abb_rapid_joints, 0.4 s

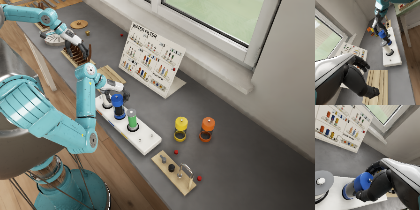R joints 20 0 -43 112 -28 -112 65, 411 -82 153, 1 0 -100, 82 -57 0, 52, tips 16 11 125, 25 77 125, 6 79 125. L joints 73 73 -81 117 87 -47 -13, 422 253 234, 0 0 -100, -58 82 0, 62, tips 15 -8 125, 24 -85 126, 6 -85 126. Torso joints 384. Base. Camera 2 -773 948, 48 49 -73, 71 -70 0
T_ROB_R: MoveAbsJ [20.0,0.0,-43.4,112.1,-27.6,-112.2,64.7], vmax, fine, tool0;
T_ROB_R: g_MoveTo 52.0;
T_ROB_R: Set_thumb [16.2,10.9,124.6];
T_ROB_R: Set_index [25.0,77.3,125.4];
T_ROB_R: Set_middle [6.4,78.6,125.2];
T_ROB_L: MoveAbsJ [73.2,72.7,-80.5,117.4,87.5,-47.1,-13.5], vmax, fine, tool0;
T_ROB_L: g_MoveTo 62.5;
T_ROB_L: Set_thumb [14.7,-7.9,124.7];
T_ROB_L: Set_index [24.0,-85.5,125.6];
T_ROB_L: Set_middle [6.3,-85.3,125.8];
Set_torso [383.5];
Set_base [0.0,0.0,0.0];

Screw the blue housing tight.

T_ROB_R: MoveAbsJ [19.6,0.4,-43.5,112.9,-27.7,-112.8,64.4], vmax, fine, tool0;
T_ROB_R: g_MoveTo 60.8;
T_ROB_R: Set_thumb [14.9,5.6,124.4];
T_ROB_R: Set_index [24.3,85.0,125.4];
T_ROB_R: Set_middle [6.4,85.3,125.2];
T_ROB_L: Set_thumb [14.8,-8.0,124.7];
T_ROB_L: Set_index [23.8,-86.1,125.6];
T_ROB_L: Set_middle [6.3,-85.5,125.8];
Set_base [0.0,-0.1,0.0];
